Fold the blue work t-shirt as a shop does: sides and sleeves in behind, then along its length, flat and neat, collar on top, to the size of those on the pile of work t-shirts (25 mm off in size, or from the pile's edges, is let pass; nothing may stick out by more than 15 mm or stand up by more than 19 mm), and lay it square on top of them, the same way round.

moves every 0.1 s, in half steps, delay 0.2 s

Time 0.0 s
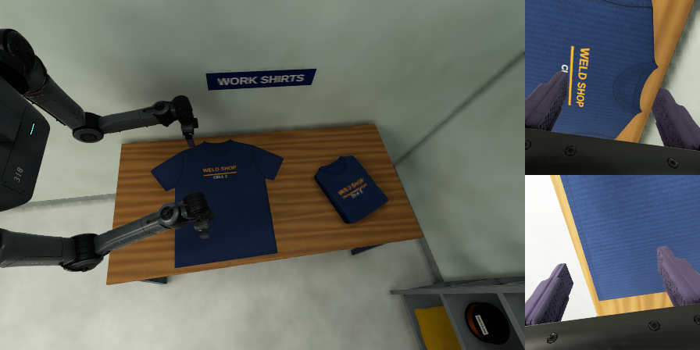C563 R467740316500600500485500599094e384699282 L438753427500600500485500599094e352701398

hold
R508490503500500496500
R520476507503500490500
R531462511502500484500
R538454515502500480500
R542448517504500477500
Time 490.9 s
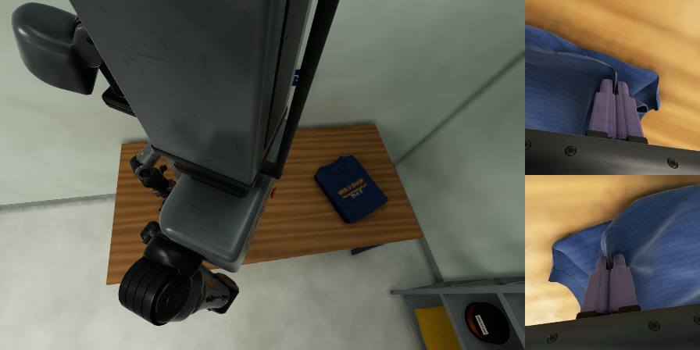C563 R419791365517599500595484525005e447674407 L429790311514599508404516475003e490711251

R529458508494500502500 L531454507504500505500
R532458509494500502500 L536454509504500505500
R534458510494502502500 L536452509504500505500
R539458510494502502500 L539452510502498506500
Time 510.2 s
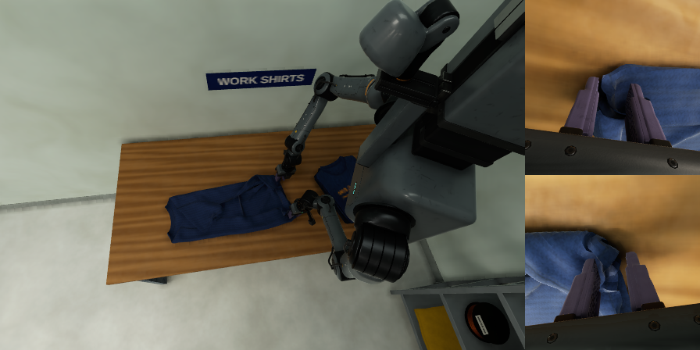C563 R554805400486599496596515525031e588678449 L570805348485599496404485475032e595713275

R500462500500500494500 L502460504502500495500
R498460501498500494504e490476513 L499460503505500496504
R497460499497500493500 L497460497505500496500
R492458497497500493507 L490458497505500496507
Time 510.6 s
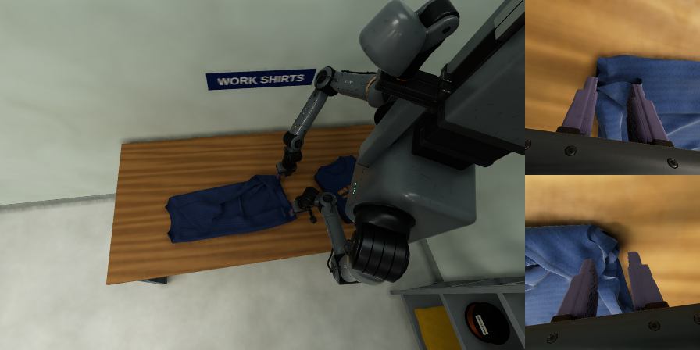C563 R555796400490599497596511525035e587674452 L570796348489599498404489475034e594714271

R485458495497500493500 L484460498505500496500
R481460495498500494503 L481462497505500496510
R477462492496498495500 L476462495506502498500
R475462491495498493503 L474462494506502498504
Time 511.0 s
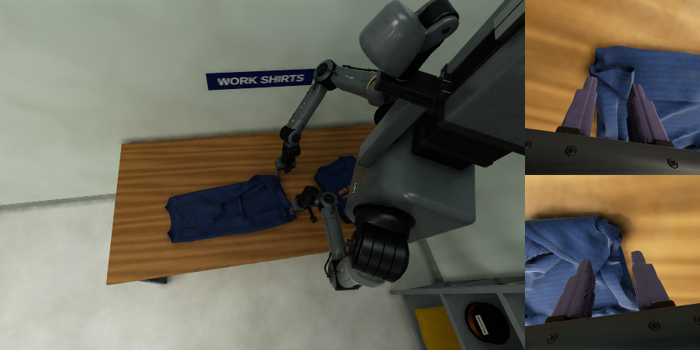C563 R552787400495600495597506525045e585669454 L568787348493600502404493474045e590714267

R471464492497500493500 L474466494505500496500
R469468493498500494503 L471468492505500496500
R471472492498500494500 L471470492
R470474491 L474474494504500498505
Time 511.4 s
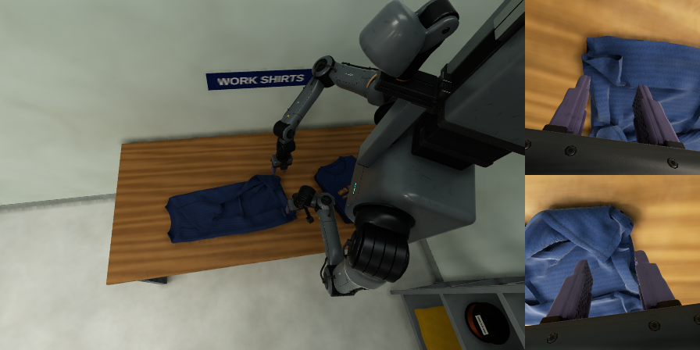C563 R546779398499600492597503525051e581665454 L562779346495600507403497475048e586714263

R471478492498500496500 L474478494504500498500
R478482494498500496500 L480482493503500497500
R488490496 L486490497
R496496500500500500506
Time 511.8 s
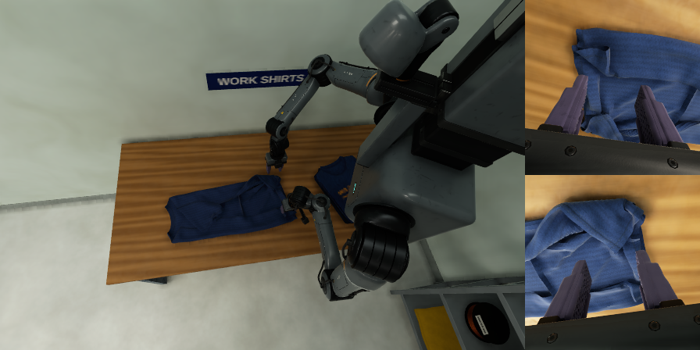C563 R540774396502600491597500525051e576663452 L557773345497600509403499475053e585714261

hold
R500500500 L500500500
hold
R500500500500500500506
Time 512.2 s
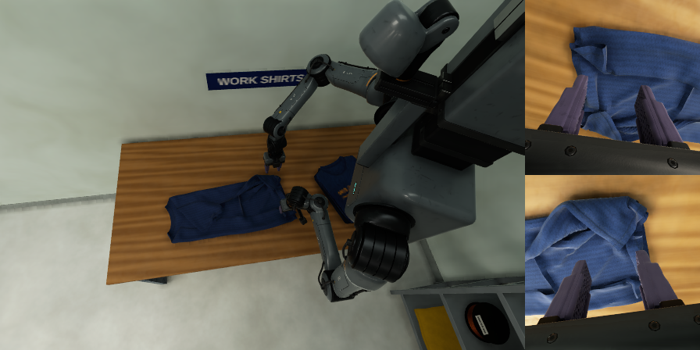C563 R539773396503600491597500525051e576663451 L556773345497599510403500475053e585714261

R500500500500500500497
hold
hold
R502510495 L502510504500500500503
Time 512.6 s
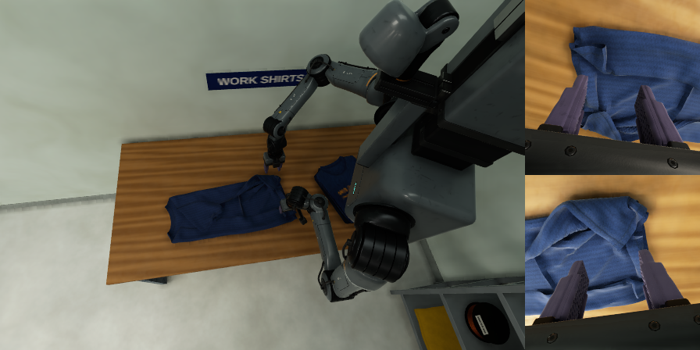C563 R539773396503600491597500525056e576663451 L555773344497599510403500475053e585714261

R504520490 L502522506498500501496
R507528484 L507530508
R506530482503500501500 L505532507497500499492
R506534482e490518480 L506536508
